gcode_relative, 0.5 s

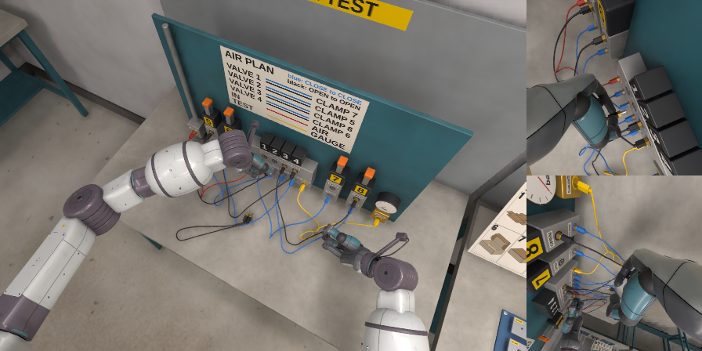R 827 -261 975, 20 98 -3, 0 -3 -100, 8, tips 24 38 133, 26 78 135, 9 54 93. L 939 -12 933, 26 -66 -70, -2 -73 68, 0, tips 24 -44 133, 27 -70 136, 9 -56 78. Base. Camera 467 -288 1949, 40 25 -88, 48 -87 -3

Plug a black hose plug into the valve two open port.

T1 G91 G1 X0.0 Y0.0 Z0.0 A0.0 B0.0 C0.0 S7.8
T2 G91 G1 X9.1 Y1.1 Z-0.7 A-0.1 B-0.9 C0.9 S0.0
